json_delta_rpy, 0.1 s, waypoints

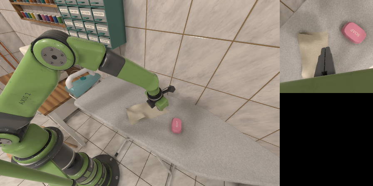R 423 -368 936, 29 -19 -94, -45 -89 4, 0. Camera 71 -439 1390, 63 35 -70, 49 -87 0

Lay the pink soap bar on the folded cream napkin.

{"arm": {"position": {"x": -7.2, "y": -25.7, "z": -0.9}, "rotation": {"roll": 0.7, "pitch": 0.9, "yaw": 8.3}, "grip": 0.38}}
